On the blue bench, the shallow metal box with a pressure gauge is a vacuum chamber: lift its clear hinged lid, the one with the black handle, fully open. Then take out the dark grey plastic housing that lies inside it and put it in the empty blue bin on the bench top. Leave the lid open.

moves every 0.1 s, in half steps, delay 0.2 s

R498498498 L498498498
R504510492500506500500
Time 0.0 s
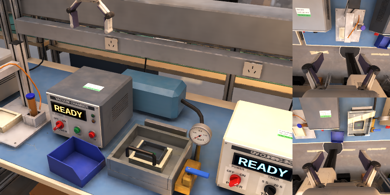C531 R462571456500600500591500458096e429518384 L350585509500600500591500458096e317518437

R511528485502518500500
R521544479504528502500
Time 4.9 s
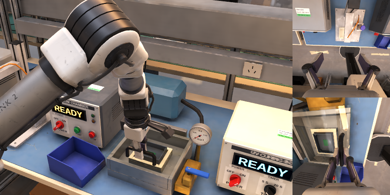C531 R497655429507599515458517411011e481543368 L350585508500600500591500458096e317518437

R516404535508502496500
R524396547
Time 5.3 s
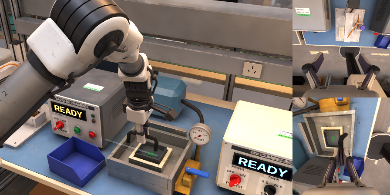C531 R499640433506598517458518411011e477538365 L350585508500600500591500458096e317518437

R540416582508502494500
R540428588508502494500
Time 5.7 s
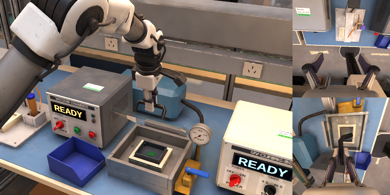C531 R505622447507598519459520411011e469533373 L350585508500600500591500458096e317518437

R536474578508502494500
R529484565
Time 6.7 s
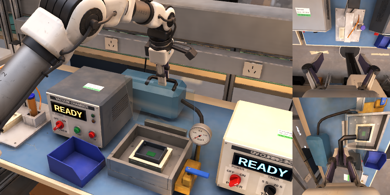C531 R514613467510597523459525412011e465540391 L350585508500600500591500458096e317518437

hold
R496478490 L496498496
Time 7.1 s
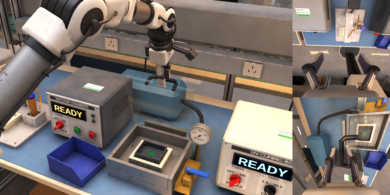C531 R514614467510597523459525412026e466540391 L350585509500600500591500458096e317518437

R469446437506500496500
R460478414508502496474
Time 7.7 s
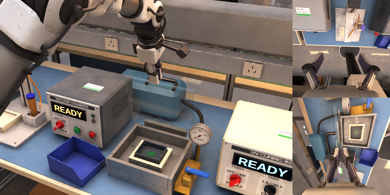C531 R506605449515594531460534415000e464527369 L349585508500600500591500458096e316518437

R525518561498500500500
R532474583
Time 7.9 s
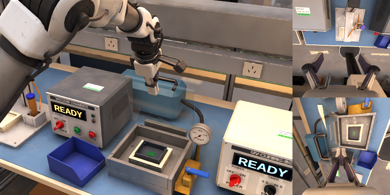C531 R506614448514594531460534415000e467528365 L350585508500600500591500458096e317518437

R536466590
R534476583
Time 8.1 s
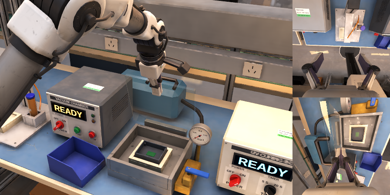C531 R510615455514594530460533415000e467531372 L350585509500600500591500458096e317518438

R527488569
R520496551
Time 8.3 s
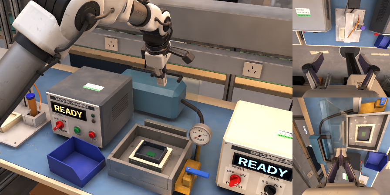C531 R513612464514594530460533415000e466534382 L350585508500600500591500458096e317518437

R514500533
R509500518
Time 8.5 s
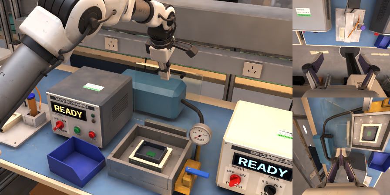C531 R516611471514594530460533414000e465539389 L350585508500600500591500458096e316518437

hold
hold
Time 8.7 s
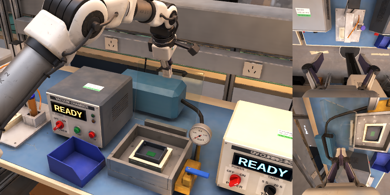C531 R517611474514594530460533415000e465542393 L350585508500600500591500458096e317518437

hold
R491510478494500502500
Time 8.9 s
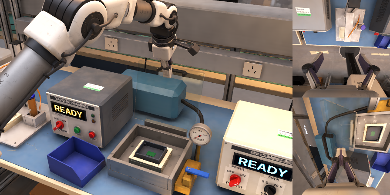C531 R517611474514594530460533415000e466543394 L349585508500600500591500458096e316518437

R480524453486500505500
R467548431480500509500
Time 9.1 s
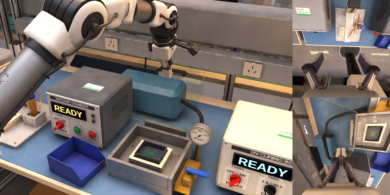C531 R517611474514594530460533415000e466543394 L349585508500600500591500458096e317518437

R461562424478500511540
R465582432476500511540
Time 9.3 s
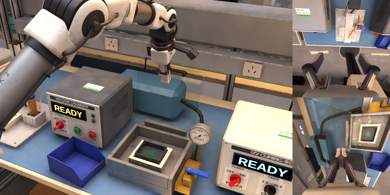C531 R515615469511596524459527413000e466542392 L350585509500600500591500458096e317518438

R473596443478500509540
R476606449478500509540
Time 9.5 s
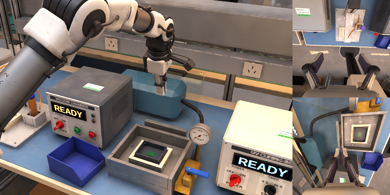C531 R511622461507598517459519411014e467540389 L350585508500600500591500458096e316518437

R476602451480500509540
R478588459484500507535
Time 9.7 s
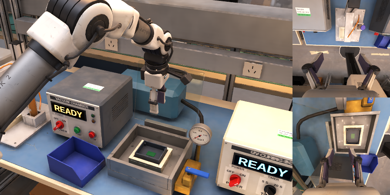C531 R509633455504599510458511410048e469542390 L350585508500600500591500458096e316518437

R480574465490500504500
R487554475
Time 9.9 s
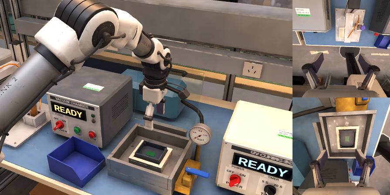C531 R507644451501600503458503409090e471546391 L350585509500600500591500458096e317518437

R491536484
R496518492
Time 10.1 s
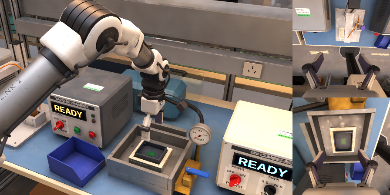C531 R505651448500600500458500409090e472549393 L350585508500600500591500458096e316518437

hold
hold
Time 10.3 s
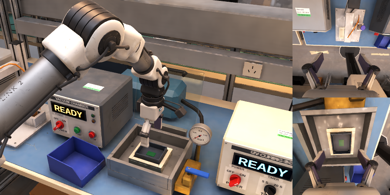C531 R505655447500600500458500409090e473550393 L350585508500600500591500458096e316518437

R496496498
hold
R498512498
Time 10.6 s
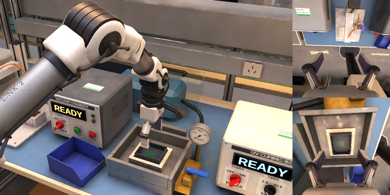C531 R505655447500600500458500409090e474551393 L350585508500600500591500458096e316518437

R500540500
R500554500
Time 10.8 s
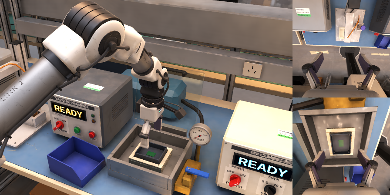C531 R505655446500600500458500409090e473551393 L350585508500600500591500458096e316518437

R500552498
R498536496
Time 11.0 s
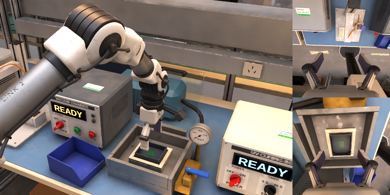C531 R505659447500600500458500409090e474553395 L350585508500600500591500458096e316518437

R496522494
R496508496
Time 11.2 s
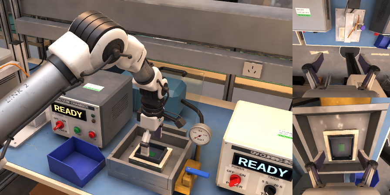C531 R505665447500600500458500409090e475556397 L350585509500600500591500458096e316518437

R498504496
hold
